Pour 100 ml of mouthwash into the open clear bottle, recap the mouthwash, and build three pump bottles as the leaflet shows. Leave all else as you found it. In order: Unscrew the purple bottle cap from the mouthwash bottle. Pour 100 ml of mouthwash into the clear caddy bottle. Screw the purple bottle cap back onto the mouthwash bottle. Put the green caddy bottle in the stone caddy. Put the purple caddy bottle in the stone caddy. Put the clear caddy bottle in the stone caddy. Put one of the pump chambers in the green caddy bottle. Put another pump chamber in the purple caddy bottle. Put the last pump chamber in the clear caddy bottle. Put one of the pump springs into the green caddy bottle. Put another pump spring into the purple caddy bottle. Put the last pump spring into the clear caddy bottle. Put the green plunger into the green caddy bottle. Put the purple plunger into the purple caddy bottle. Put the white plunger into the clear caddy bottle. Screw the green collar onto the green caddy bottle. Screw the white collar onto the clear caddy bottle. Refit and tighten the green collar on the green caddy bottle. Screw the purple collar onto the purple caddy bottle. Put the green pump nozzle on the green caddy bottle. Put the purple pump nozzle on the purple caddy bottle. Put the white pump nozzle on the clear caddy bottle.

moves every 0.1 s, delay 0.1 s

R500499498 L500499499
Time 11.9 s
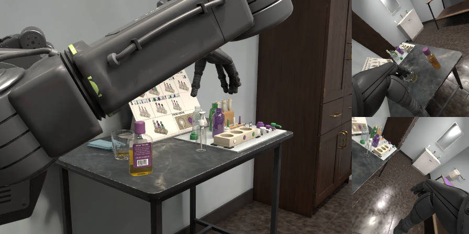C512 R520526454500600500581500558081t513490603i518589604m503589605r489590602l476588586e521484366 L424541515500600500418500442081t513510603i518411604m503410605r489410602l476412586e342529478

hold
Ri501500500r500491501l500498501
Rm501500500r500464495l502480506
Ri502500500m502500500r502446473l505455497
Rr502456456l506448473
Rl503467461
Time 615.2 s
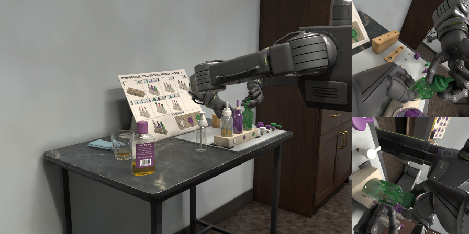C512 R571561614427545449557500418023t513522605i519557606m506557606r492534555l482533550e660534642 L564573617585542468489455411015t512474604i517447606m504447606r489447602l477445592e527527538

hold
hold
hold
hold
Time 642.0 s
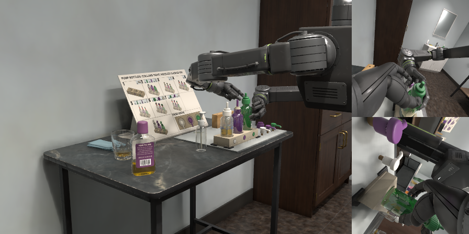C512 R572573616417531454548500412044t512509605i520565606m506565606r491537546l482535543e666549633 L565554618575553460453500412028t513488605i513433606m505464563r492466556l483467550e529519543

Rt500510499i499494499m499496499r500500501
Rt501517498i499491499m500493498r500499502l501500501
Rt502531493i499485497m500487496l501499502
Rt505546483i498476494m499478492
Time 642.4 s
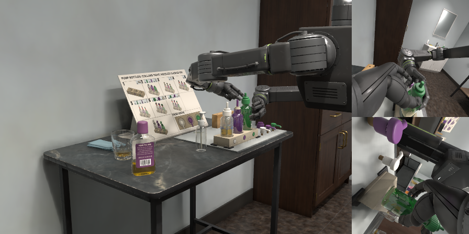C512 R572573616417531454548500412044t512509604i520565605m506565605r492536548l482535543e666549633 L565554618575553460453500412028t513488605i513433606m505464563r492466556l483467550e529519543

Rt507555473i497470490m498473488
Rt506552476i497472491m498474489r500500499l500501499
Rt505547480i499473492m500476491
Rt504541486i501478494m502480493r500501498
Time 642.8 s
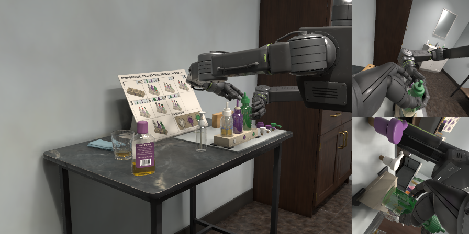C512 R572573616417531454548500412042t513510605i517565605m503565605r492536548l482535543e666549633 L565554618575553460453500412028t513488605i513433606m505464563r492466556l483467550e529519543

Rt502533491i501482496m502484495l500500499
Rt500524495i500486498m500489497
Rt499517497i500490498m500492498
Rt499513499i499492499m500494499
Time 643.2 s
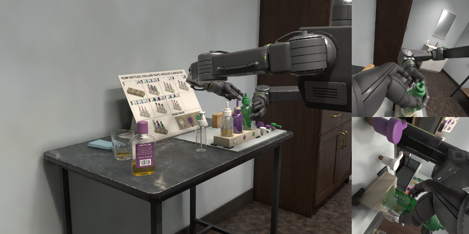C512 R572573616417531454548500412043t512509604i520565606m506565606r492536547l482535542e666549633 L565554618575553460453500412028t513488605i513433606m505464563r492466556l483467550e529519543

Rt500510499i499494499m500495499
Rt500512499r500500501l500500501
Rt501521497i499490499m500491498r500499502
Rt503536491i499482496m499484495l501499502
